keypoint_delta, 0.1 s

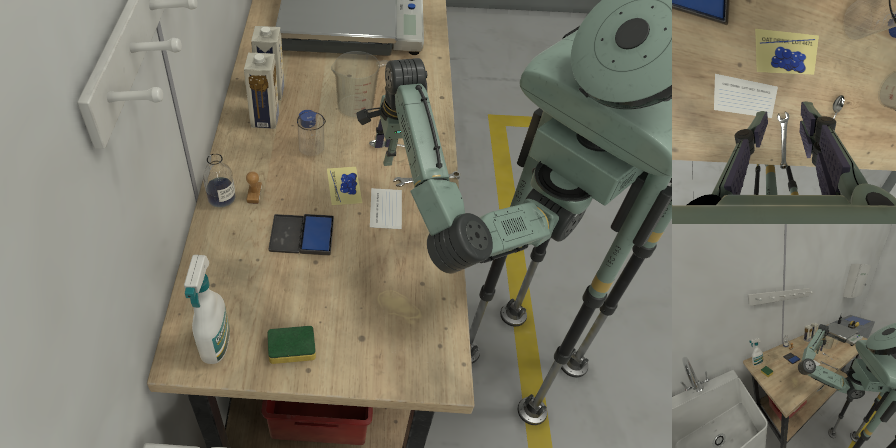R 130 1067 1120, -8 99 15, -14 -16 98, 42. Camera 1205, 1 77 64, 100 -1 0

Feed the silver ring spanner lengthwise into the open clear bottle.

R519545529513498475511510477
